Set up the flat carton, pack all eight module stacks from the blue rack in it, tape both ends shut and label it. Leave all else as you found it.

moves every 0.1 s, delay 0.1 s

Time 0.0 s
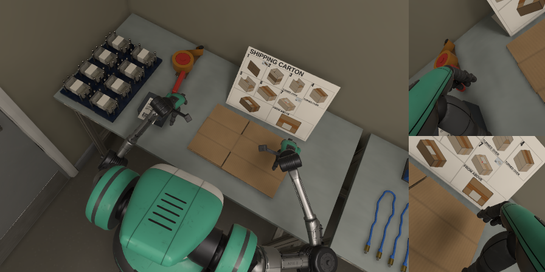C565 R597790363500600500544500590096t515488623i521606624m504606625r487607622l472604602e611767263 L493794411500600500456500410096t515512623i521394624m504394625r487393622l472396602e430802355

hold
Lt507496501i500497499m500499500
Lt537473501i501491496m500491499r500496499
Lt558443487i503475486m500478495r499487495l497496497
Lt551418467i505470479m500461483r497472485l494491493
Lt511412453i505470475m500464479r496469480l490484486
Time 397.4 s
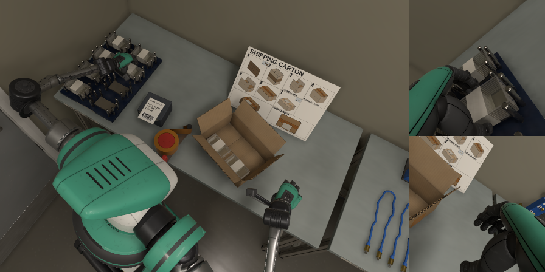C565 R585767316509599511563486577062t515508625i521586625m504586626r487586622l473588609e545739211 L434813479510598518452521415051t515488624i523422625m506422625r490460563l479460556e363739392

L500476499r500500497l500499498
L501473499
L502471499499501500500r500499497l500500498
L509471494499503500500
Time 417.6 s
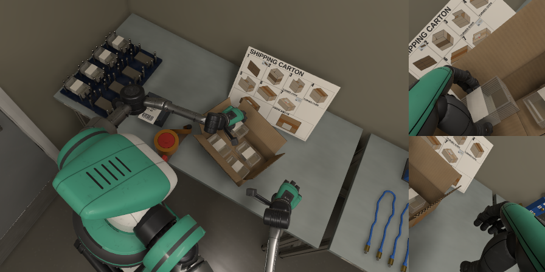C565 R585767316509599511563486577062t515508625i521586625m504586626r487586622l473588609e545739211 L554793397516598513425521437051t515488624i524422625m506422625r490458556l478458551e450765408

L499530500
L499531500
L500530499
L500526499
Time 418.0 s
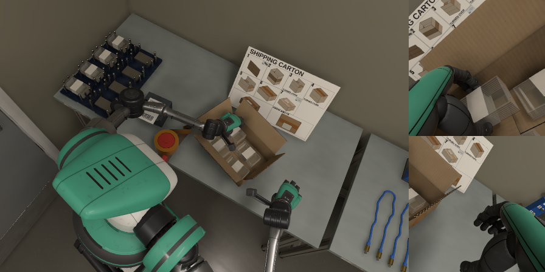C565 R585767316509599511563486577062t515508625i521586625m504586626r487586622l473588609e545739211 L554806397516598513426520436051t515488624i524422625m506422625r490458556l478458551e448770407

L500520499
L500517500
L500515500i500508499m499508498r500499500
L500511500
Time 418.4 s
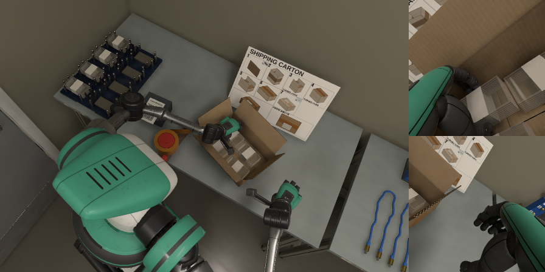C565 R585767316509599511563486577062t515508625i521586625m504586626r487586622l473588609e545739211 L554815397516598513426520436051t515488624i524422625m506422625r490458556l478458551e447774406

L500507500
hold
L499501500
hold
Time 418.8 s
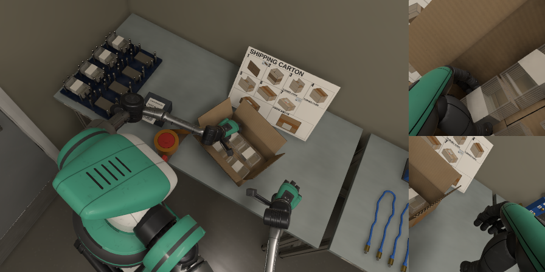C565 R585767316509599511563486577062t515508625i521586625m504586626r487586622l473588609e545739211 L554818397516598513426521437051t515488624i524422625m506422625r490457556l478458551e447776405

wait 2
L500500500t500491499i500504499m500504499
Lt501500500i500501500m500501500
Lt500501500i500499500m500499500
Lt500501500i500498500m500498500
Lt500501500i500498500m500497500
Lt500502500i500497500m500497500
Lt500503500m500497500
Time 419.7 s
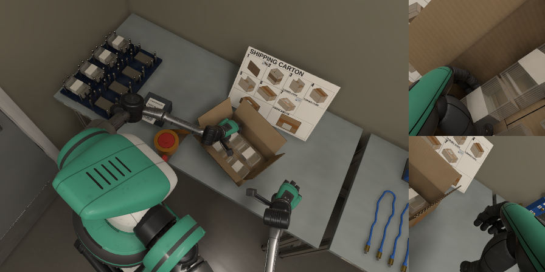C565 R585767316509599511563486577062t515508625i521586625m504586626r487586622l473588609e545739211 L554818397516598513426521436055t515490624i524420625m506420626r490457556l478458551e447776405

Lm500497500
Lt500501500
hold
hold
L500493500e501494503
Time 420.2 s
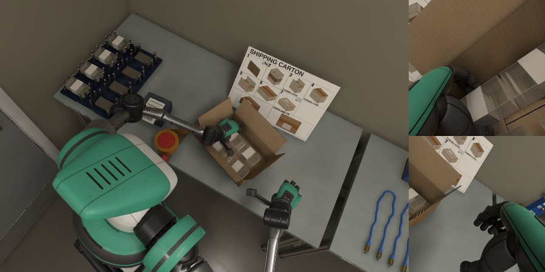C565 R585767316509599511563486577062t515508625i521586625m504586626r487586622l473588609e545739211 L554818397516598513426521437060t515492624i524418625m506418626r490457556l478458551e447776405

L500486499
L500478499
L500473499t500499500
L499467500t500498500i500499500r500501502l500501501
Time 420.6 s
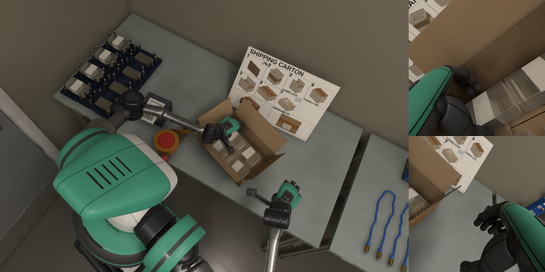C565 R585767316509599511563486577062t515508625i521586625m504586626r487586622l473588609e545739211 L554812397516598513426521436060t515492624i524418625m506417626r490457556l478458551e447774406

L498462499r500502506l501502505
L497458498r500501505l500501504e503481505
L497456498t500499500r500501503l500501503
L497454498r500500502l500500502
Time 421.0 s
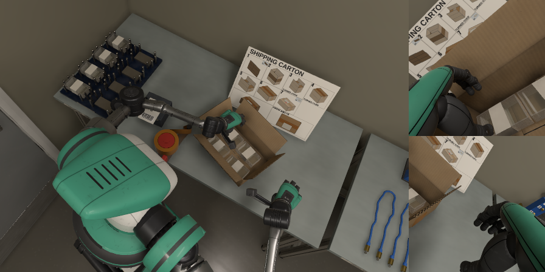C565 R585767316509599511563486577062t515508625i521586625m504586626r487586622l473588609e545739211 L553796397516598513426521437059t515491624i524417625m506417626r490459561l478460555e448768408

L496457496r500500502
L497472497r500500502l500500502
L499489499r500500502l500500502
Lr500500502
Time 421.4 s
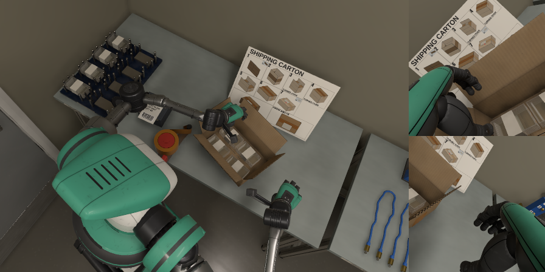C565 R585767316509599511563486577062t515508625i521586625m504586626r487586622l473588609e545739211 L552782396516598513426521437058t515490624i524417625m506417626r490459563l478460557e450761409

Lr500501502l501501502
L499498502t500502500i499497500m500497500
L491489512500499501500t500508500i499491500m500491500
L482479524499498501500m500492500e483488510
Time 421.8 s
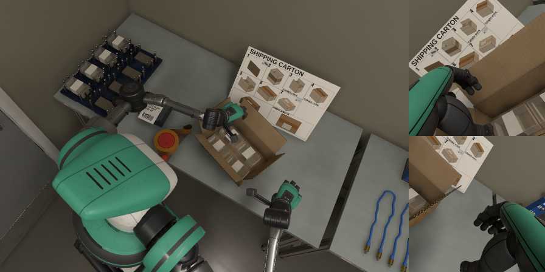C565 R585767316509599511563486577062t515508625i521586625m504586626r487586622l473588609e545739211 L552781396516598513425521437059t515490624i524416625m506416626r490460566l479461560e450761409

L473479534498498501500i500495500
L467486538498498501500
L462492538499498502500
L459494535499498502500
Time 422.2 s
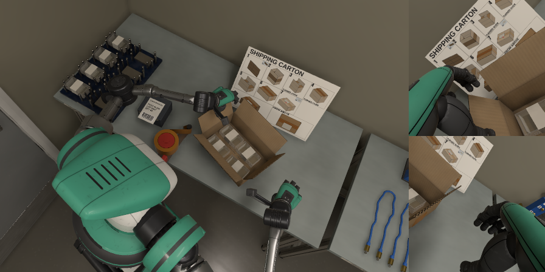C565 R585767316509599511563486577062t515508625i521586625m504586626r487586622l473588609e545739211 L540774410514598512427518434075t515498625i523408625m506408626r490460566l479461560e440758414

L454497529498497502500e454496508
L450500524497496502500
L448502519497496502500
L448503515498497502500
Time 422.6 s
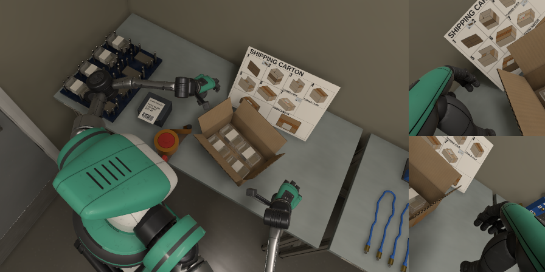C565 R585767316509599511563486577062t515508625i521586625m504586626r487586622l473588609e545739211 L520773422511599509430515430075t515498624i523408625m506408626r490460566l479461560e421757417

L448504513498497503500
L447504512497497503500
L447505511497497502500
L447506510498497502500
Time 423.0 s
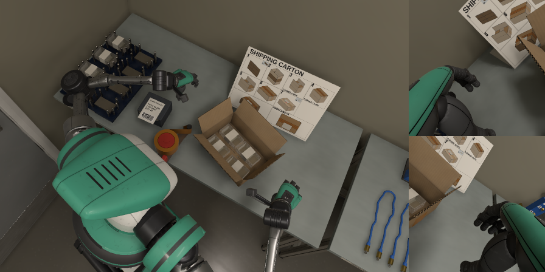C565 R585767316509599511563486577062t515508625i521586625m504586626r487586622l473588609e545739211 L498775427508599507433511427075t515498624i523408625m506408626r490460566l479461560e399755415

L446507509498497502500
L446506508498497502500
L446507508498497502500
L447507508498497502500
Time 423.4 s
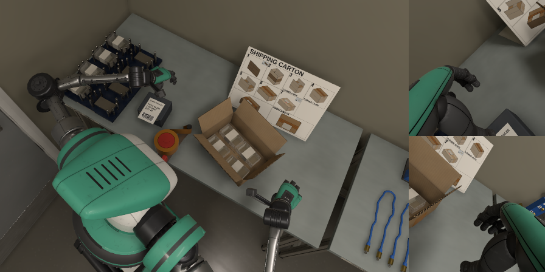C565 R585767316509599511563486577062t515508625i521586625m504586626r487586622l473588609e545739211 L479777430506600505435508424075t515498624i524408625m506408626r490460566l479461560e375746404

L448508508497497502500e462472456
L449507509497497502500
L450507510498497502500
L450508511498497502500
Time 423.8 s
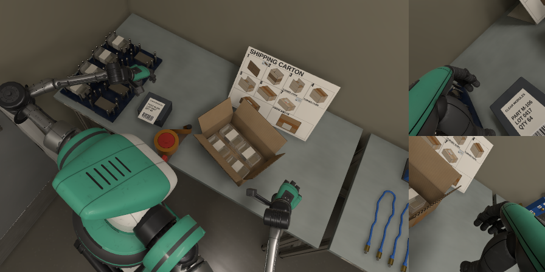C565 R585767316509599511563486577062t515508625i521586625m504586626r487586622l473588609e545739211 L455781434503600502439504421075t515498624i524408625m506408626r490460566l479461560e359734386

L450508511
L450508511499498501500e487492464
L450509511499498501500
L450509511498498502500
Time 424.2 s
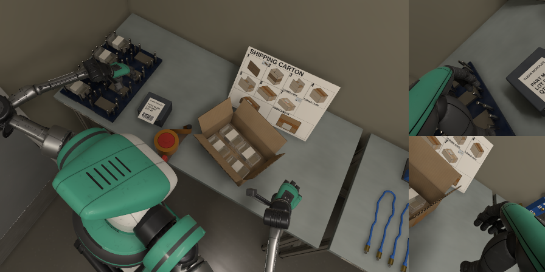C565 R585767316509599511563486577062t515508625i521586625m504586626r487586622l473588609e545739211 L434784439502600500441501419075t515498624i524408625m506408626r490460566l479461560e352728369

L450509511498498502500
L452508511498498501500
L452508511499498501500
L452508510499498502500
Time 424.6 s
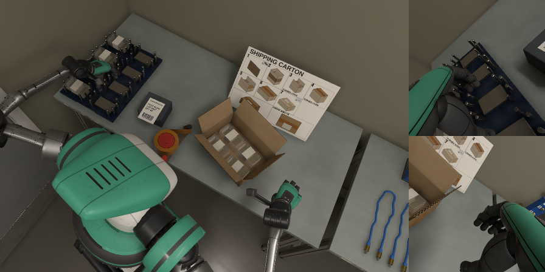C565 R585767316509599511563486577062t515508625i521586625m504586626r487586622l473588609e545739211 L414788443500600498443498418075t515498624i524408625m506408626r490460566l479461560e349727359

L452510509499498502500e497508488
L452511509498497502500
L452513510
L452514510498497502500
